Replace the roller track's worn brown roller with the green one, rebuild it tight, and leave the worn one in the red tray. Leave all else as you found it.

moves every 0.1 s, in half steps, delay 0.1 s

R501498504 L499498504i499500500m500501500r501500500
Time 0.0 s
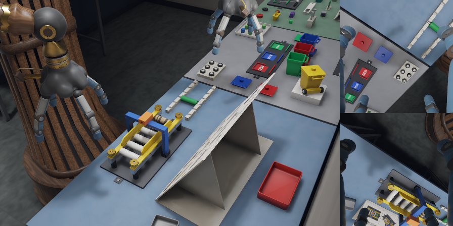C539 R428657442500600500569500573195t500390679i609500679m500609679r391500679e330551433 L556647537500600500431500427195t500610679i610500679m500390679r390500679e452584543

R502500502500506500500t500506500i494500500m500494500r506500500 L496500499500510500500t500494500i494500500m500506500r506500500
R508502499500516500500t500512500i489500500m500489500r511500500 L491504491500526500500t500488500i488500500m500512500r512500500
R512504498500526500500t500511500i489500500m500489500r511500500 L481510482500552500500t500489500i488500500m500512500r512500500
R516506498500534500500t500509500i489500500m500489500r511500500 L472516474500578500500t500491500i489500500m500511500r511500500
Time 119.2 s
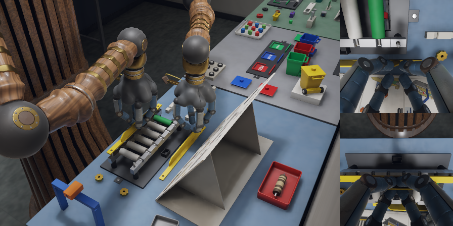C539 R470682464496600498598504521005t500488678i512500678m500513678r488501678e426606373 L517691471500600500479500598023t500522679i522501679m500479679r479500679e523622575

R498502500
hold
hold
R498512500
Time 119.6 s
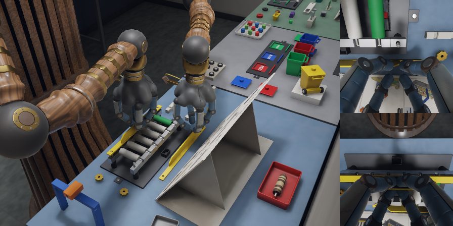C539 R470683464496600498598504521005t500488678i512500678m500513678r488501678e426606373 L517691471500600500479500598024t500522679i522501679m500479679r478500679e523622575

R498524500502500500500
R498516500
R498504500t499510494i489507493m507489494r511493494
R498504500t500503498i496503498m502496498r504497498
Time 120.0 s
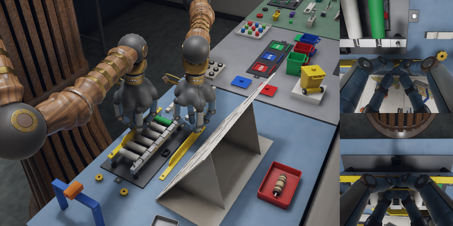C539 R470686464497600499598504521006t500487678i512499678m499513678r487501678e425607374 L517691471500600500479500598024t500522679i522501679m500479679r478500679e523622575

Rt500499500i501500500m500501500r499500500
Rt500499500i501500500m500501500r499500500
Rt500498500i502501500m501502500r498499500
Rt500498500i503501500m501502500r498499500
Rt500494500i507501500m501506500r494499500
Rt500492500i509501500m501508500r492499500
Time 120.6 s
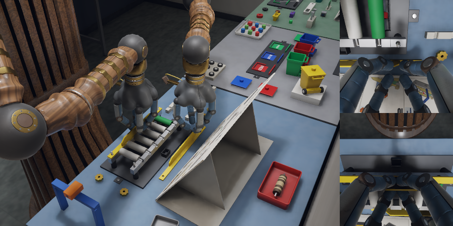C539 R470686464496600499598504521013t500484678i516499678m499516678r484501678e425607374 L517691471500600500479500598024t500522679i522501679m500479679r478500679e523622575

Ri507501501m501506501r494499501
Rt500498501i503500501
hold
Rm500502501
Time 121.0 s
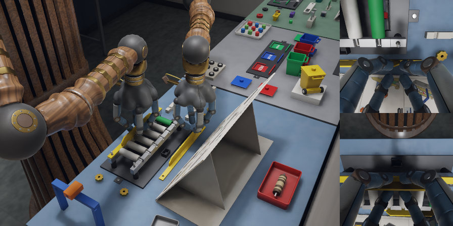C539 R470686464496600499598504521023t500478679i522500679m500521678r478500679e425607374 L517691471500600500479500598024t500522679i522501679m500479679r478500679e523622575

R498496500
R498480500m500503502
R496464499500496500500t500497500i502500500m500504501r498500500 L498498498
R488456488500478500500t500493500i506500500m500506500r494500500 L490498487
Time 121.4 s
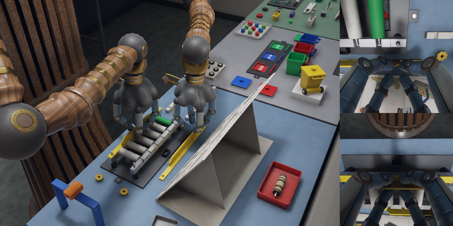C539 R470683464496600499598504521025t500478679i522500679m500523679r478500679e425606373 L517691471500600500479500598024t500522679i522501679m500479679r478500679e523622575

R476458471500456500500 L478498473
R455472440502438500500e479412434 L464500448
R437488412504426499500e450390416 L454500432
R425496400504422499500e432380417 L459498441
